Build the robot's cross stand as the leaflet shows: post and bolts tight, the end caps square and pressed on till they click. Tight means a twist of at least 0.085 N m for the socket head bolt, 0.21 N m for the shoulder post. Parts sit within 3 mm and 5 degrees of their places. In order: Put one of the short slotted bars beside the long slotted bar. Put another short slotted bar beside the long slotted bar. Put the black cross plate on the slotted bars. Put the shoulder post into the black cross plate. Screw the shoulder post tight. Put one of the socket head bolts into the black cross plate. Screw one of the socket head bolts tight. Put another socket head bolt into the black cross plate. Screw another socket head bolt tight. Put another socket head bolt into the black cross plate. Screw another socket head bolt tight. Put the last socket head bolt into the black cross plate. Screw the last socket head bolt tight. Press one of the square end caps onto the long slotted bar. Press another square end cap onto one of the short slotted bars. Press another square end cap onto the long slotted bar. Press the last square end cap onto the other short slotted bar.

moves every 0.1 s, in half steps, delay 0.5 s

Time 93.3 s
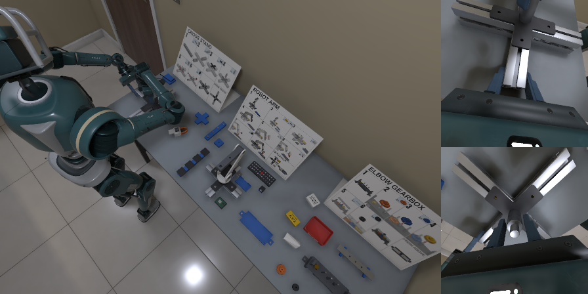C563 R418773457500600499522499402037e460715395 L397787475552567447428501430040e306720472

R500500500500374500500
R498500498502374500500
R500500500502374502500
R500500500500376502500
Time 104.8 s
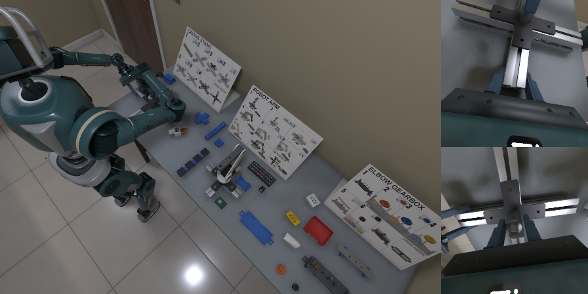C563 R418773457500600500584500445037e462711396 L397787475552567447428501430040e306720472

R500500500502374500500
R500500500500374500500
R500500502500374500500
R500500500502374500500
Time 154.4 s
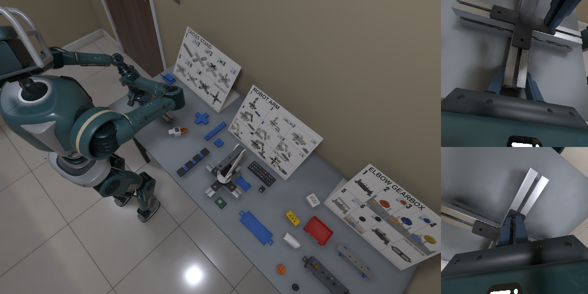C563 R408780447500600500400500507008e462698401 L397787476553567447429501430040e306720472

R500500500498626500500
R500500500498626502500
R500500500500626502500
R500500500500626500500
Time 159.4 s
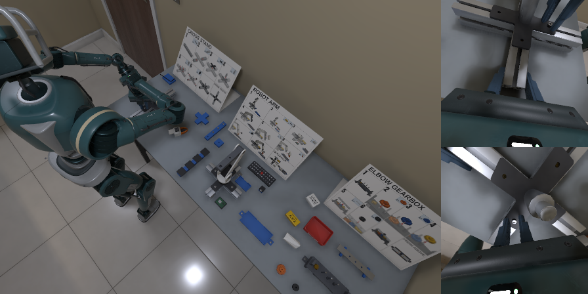C563 R408780447500600501598500518018e461714395 L397787476553567447429501430040e306720472

R500500498502374500500
R500500500502376500500
R500500500500378500500
R498500500500402500500
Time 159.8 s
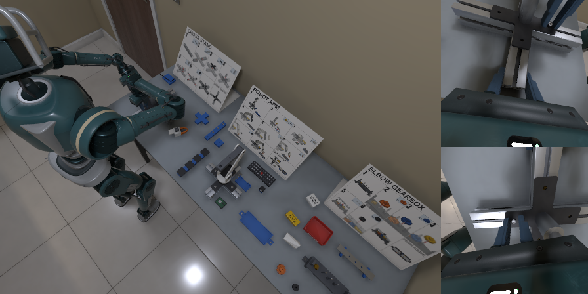C563 R408780447500600500548500588018e462709397 L397787476553567447429501430040e306720472

R500498500500434500481
R500500500500466500500
R500500500
R500500500500498500500
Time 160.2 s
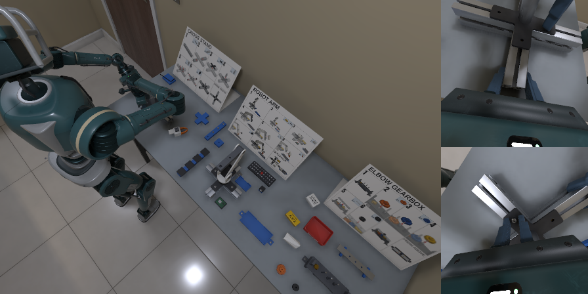C563 R408780447500600501461499592018e462704399 L397787476553567447429501430040e306720472

R500500500500504500500
R500500500500538500500
R500500500500580500500
R500500500500572500500
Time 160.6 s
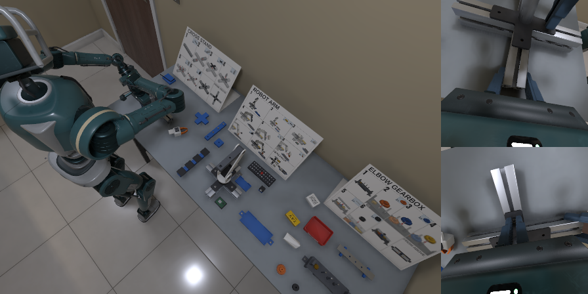C563 R408780447500600500427500568008e462701400 L397787476553567447429501430040e306720472

R500500500500534500500
hold
hold
R498500500500550500500
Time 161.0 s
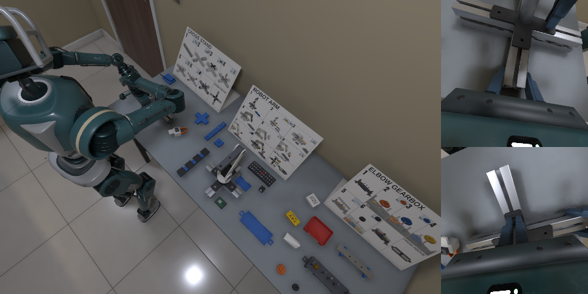C563 R408780447500600500440500580007e462702400 L397787476553567447429501430040e306720472

R498500500500598500500
R498500502500610502500
R500500502500594502500
R500500502500558500500
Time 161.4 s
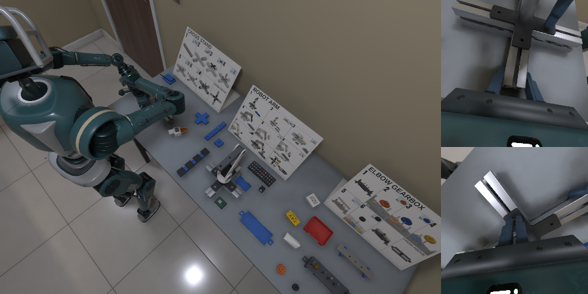C563 R408780447500600500461500592007e462703399 L397787476553567447429501430040e306720472

R500500502500524500500
hold
hold
R500500502500526500500
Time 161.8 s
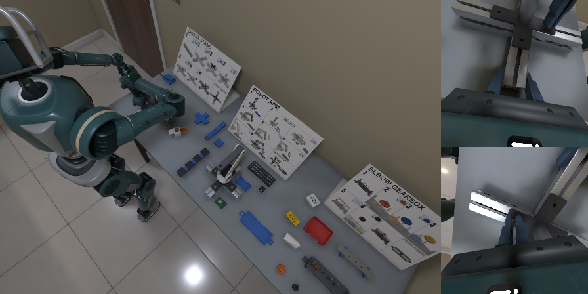C563 R408780447500600500521500598007e462706398 L397787476553567447429501430040e306720472

R500500502500548500500
R500500502500538500500
R500500504500516500500
hold
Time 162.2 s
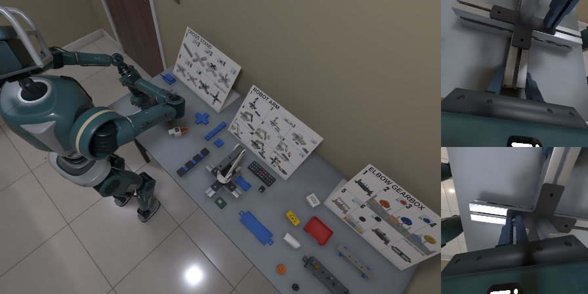C563 R408780446500600500538500592007e462708397 L397787476553567447429501430040e306720472

hold
R500500504502526502500
R500500504502548502500
R500500504502540500500
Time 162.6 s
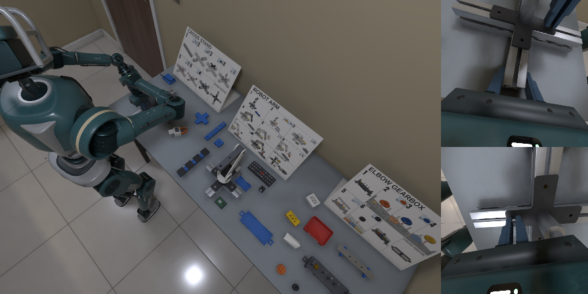C563 R408780446500600500558500581007e462709397 L397787476553567447429501430040e306720472

hold
hold
hold
R500500504500528500500
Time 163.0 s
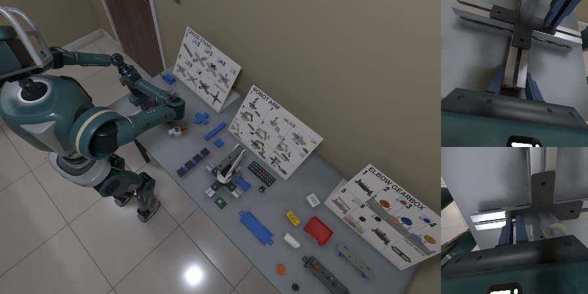C563 R408780446500600500568500573007e462709397 L397787476553567447429501430040e306720472

R500500504500550500500
R500500504502540500500
hold
R502500504502504500500
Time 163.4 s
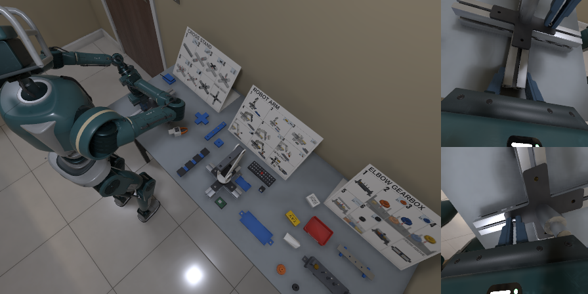C563 R408780446500600500576500564007e461711396 L397787476553567447429501430040e306720472

hold
R500500500500500500500
hold
hold
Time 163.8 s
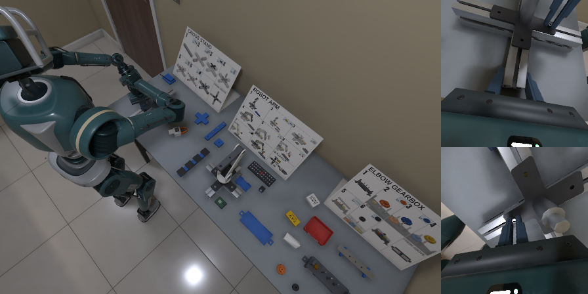C563 R408780446500600500590500545007e461712396 L397787476553567447429501430040e306720472

hold
R500500500500500500513
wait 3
R500498500
R500482500
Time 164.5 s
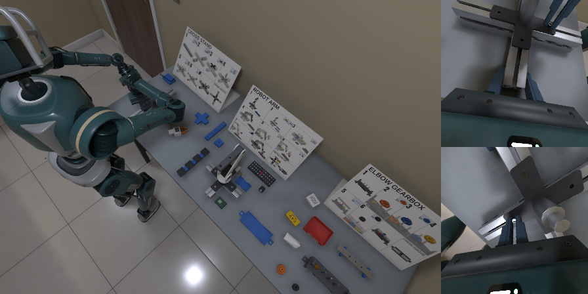C563 R408780446500600500590500544007e461712396 L397787476553567447429501430040e306720472

R502460502502500500500
R511452493504502500500
R524458478508504499500
R539470460512506499500
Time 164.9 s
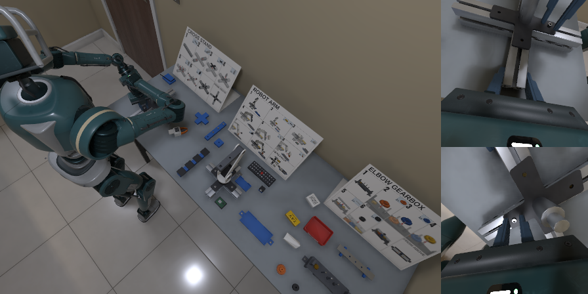C563 R408780446500600500590500544020e461712396 L397787476553567447429501430040e306720472

R555478447516508499503
R573486439518510496500
R591492438518510496500
R606500446513508493500
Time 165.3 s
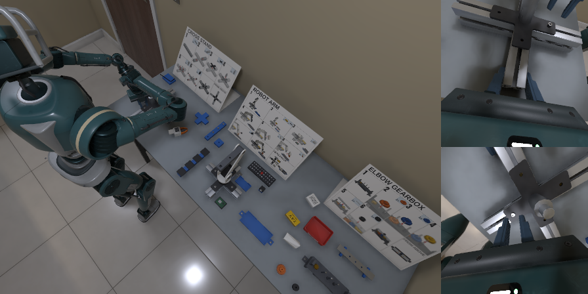C563 R409773445500600502590499543020e463709395 L397787476553567447429501430040e306720472

R615506459509508491500
R618510471505508489500
R620512477503506490500
R620514477501506490500e516472430
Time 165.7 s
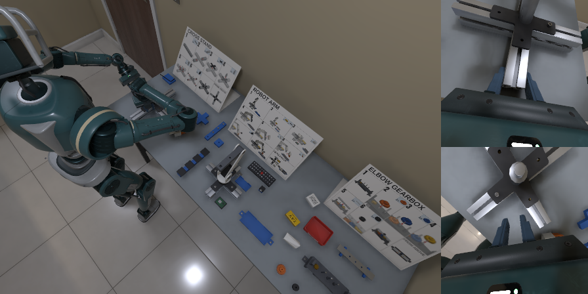C563 R422768434503599514593492537023e475706381 L397787476553567447429501430040e306720472

R620514477501506490500
R620512477501506490500
R620512477503506490500
R620512477503506490500
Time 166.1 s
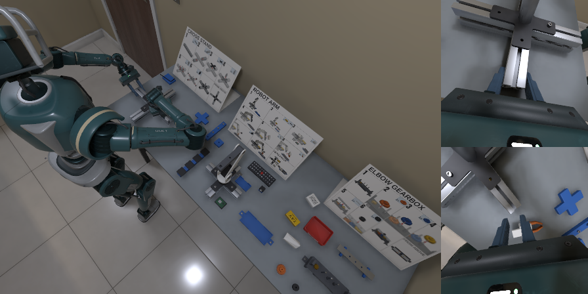C563 R446769426510598520594484531023e485702359 L397787476553567447429501430040e306720472

R620514477503506490500
R618516477503506490500
R613516480503506490500
R585520484501506492500
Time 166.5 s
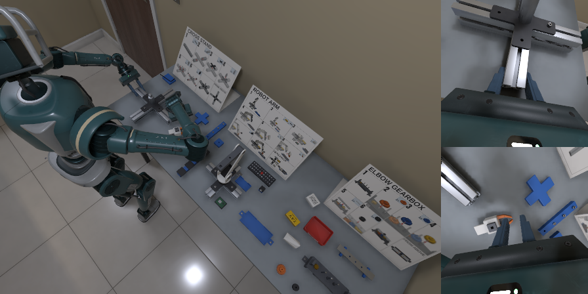C563 R471772421517596520594478527023e487697345 L397787476553567447428501430040e306720472

R551528489
R522522496
R508510499
hold
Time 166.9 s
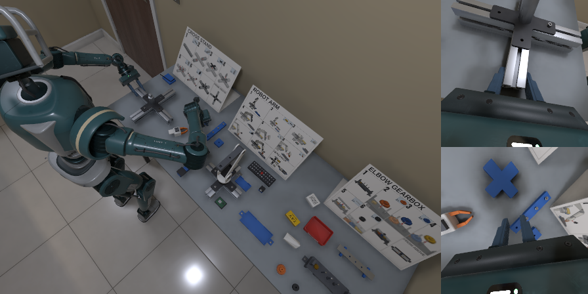C563 R496775416525595521593471523023e487695336 L397787476553567447428501430040e306720472

R498500500
hold
hold
R500508500491500511500e504494520
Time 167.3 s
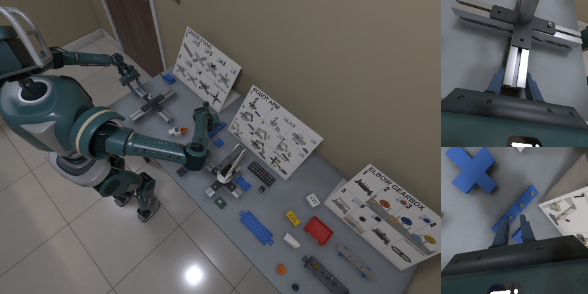C563 R505780415527594521592468521023e487696335 L397787476552567447428501430040e306720472

R502518500482500522500e503500536
R502522502477500530500e503506550
R498524500475500534500e499514554
R498518500480500528500
R498514500488500517500
R500516498495500509500
